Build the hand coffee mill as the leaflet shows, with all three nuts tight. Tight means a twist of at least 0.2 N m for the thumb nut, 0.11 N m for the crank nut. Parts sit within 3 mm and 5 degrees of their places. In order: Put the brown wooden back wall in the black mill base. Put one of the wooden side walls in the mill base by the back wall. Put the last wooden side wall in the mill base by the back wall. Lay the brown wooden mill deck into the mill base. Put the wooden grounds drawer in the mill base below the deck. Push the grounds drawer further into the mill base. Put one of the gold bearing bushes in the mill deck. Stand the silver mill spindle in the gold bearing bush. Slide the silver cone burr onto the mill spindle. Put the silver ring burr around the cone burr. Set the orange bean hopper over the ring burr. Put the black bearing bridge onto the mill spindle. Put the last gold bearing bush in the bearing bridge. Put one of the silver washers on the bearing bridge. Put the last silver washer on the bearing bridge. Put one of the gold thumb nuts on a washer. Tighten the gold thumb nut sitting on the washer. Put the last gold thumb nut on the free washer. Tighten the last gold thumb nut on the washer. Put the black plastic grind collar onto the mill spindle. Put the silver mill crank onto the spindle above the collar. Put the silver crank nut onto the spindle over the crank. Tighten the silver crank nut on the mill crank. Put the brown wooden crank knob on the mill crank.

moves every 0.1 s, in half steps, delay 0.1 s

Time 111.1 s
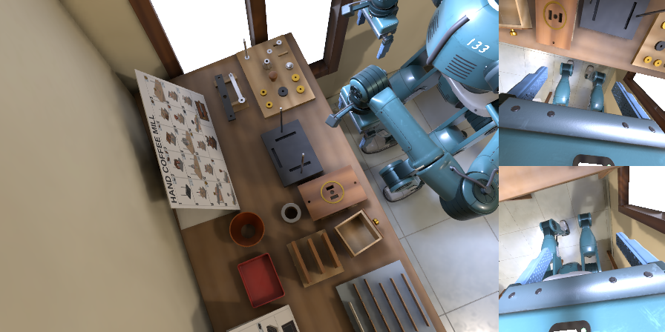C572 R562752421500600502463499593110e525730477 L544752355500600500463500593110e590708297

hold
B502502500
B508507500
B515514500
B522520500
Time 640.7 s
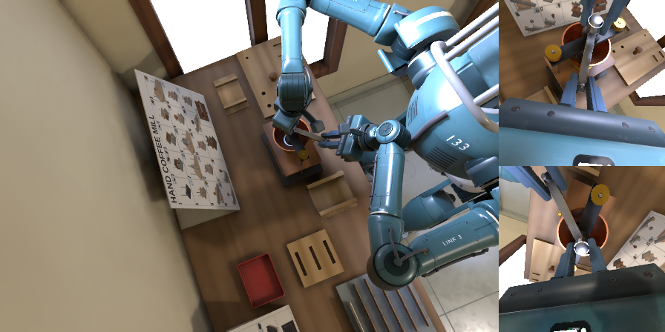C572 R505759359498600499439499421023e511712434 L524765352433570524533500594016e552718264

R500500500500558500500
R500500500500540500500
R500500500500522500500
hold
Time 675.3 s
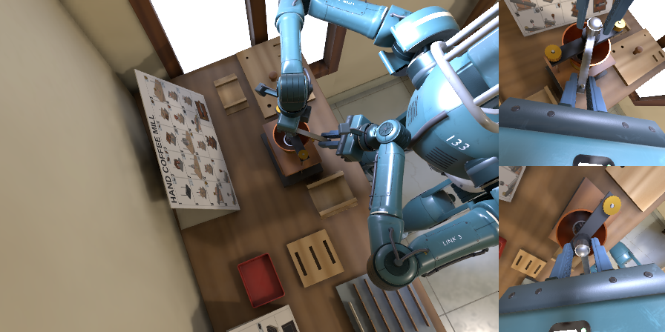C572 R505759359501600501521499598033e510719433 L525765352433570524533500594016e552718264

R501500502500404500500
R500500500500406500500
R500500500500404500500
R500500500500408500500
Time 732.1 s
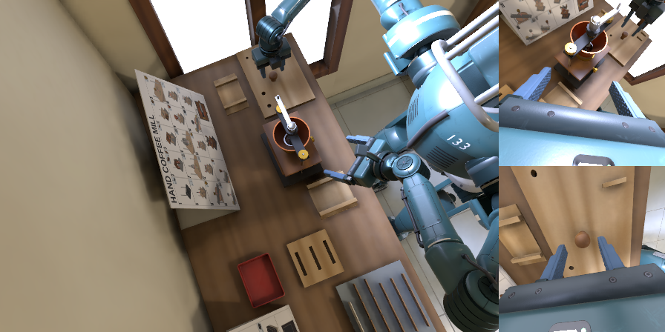C572 R492796425501600500593499537049e548724472 L533755337440568541557500582100e576683247

R499516498
R500518500500500500497
R501518502
R500518500
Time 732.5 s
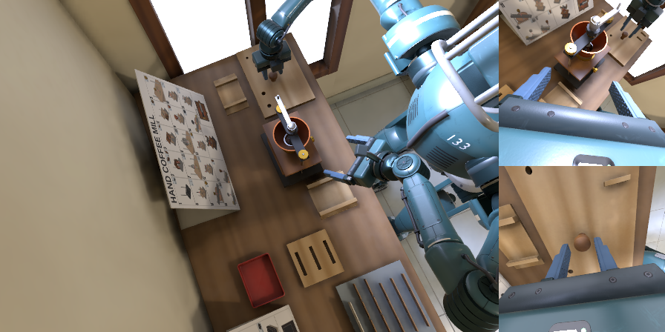C572 R493800424502600500593499537041e547724471 L533755337440568541557500582100e576683247

R500516500
R500514500500500500497
R500510500500500500507
R500506500
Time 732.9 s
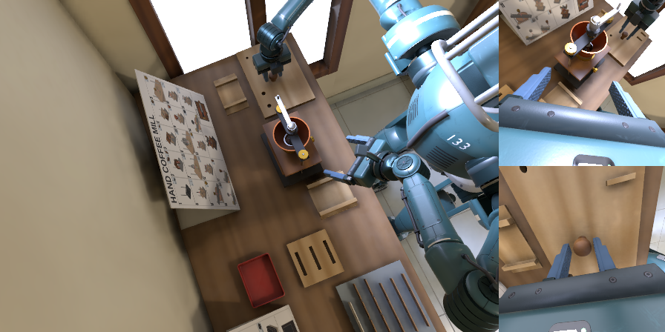C572 R493803424501600500593499537038e547725471 L533755337440568541557500582100e576683247

hold
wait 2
R500500500500500500491
hold
hold
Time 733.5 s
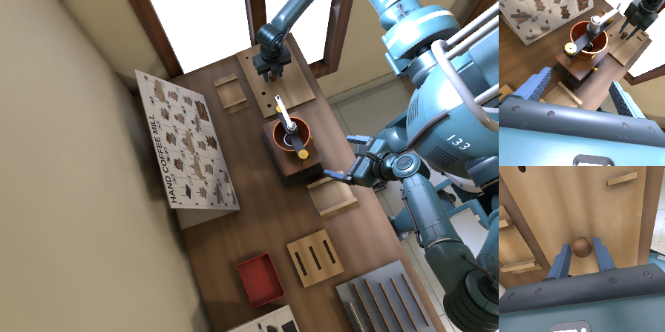C572 R493804424502600500593499537037e546725471 L533755337440568541557500582100e576683247

R500500500500500500491
hold
hold
hold
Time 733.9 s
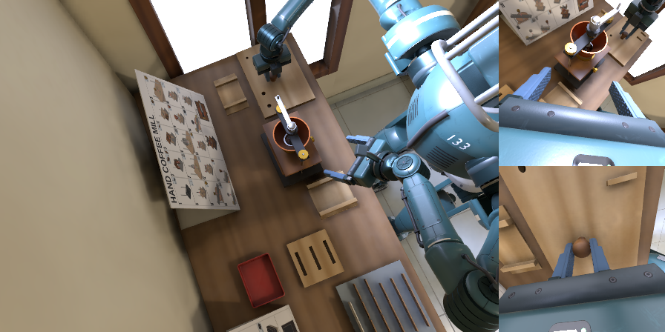C572 R493804424502600500593499537027e546725471 L533755337440568541557500582100e576683247

R500500500500500500491
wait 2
R500492500
R500484500
R500472500
R500462500
R499450498
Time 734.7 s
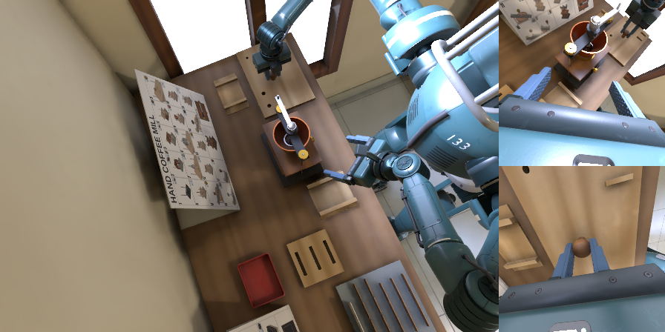C572 R493800424501600500593499537027e547725471 L533755337440568541557500582100e576683247

R500442493
R501432486
R501426481
R502426476
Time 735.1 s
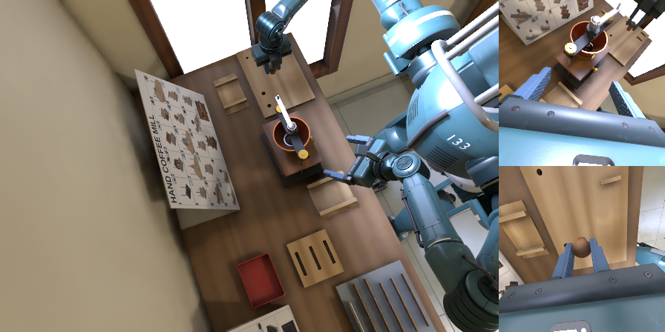C572 R493788423501600500593499537027e549723472 L533755337440568541557500582100e576683247

R503428473
R501430474
R502428476
R504426479
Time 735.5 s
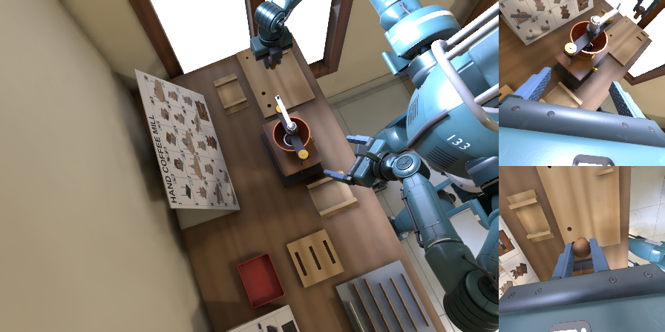C572 R493772417501600500593499537027e546723471 L533755337440568541557500582100e576683247

R504426479
R504436470
R504450459
R502468448
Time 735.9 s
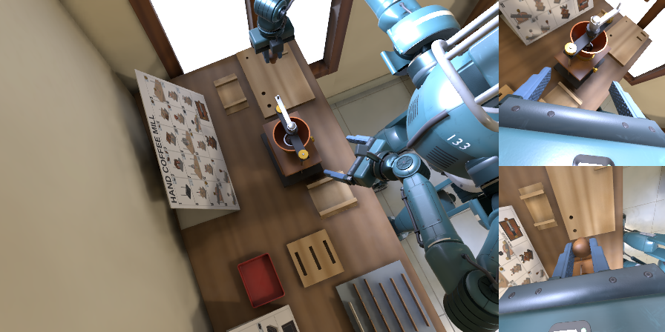C572 R494756412501600500593499537027e540722468 L533755337440568541557500582100e576683247

R502482439e456490467
R504486435e457488465
R506486434
R505486437
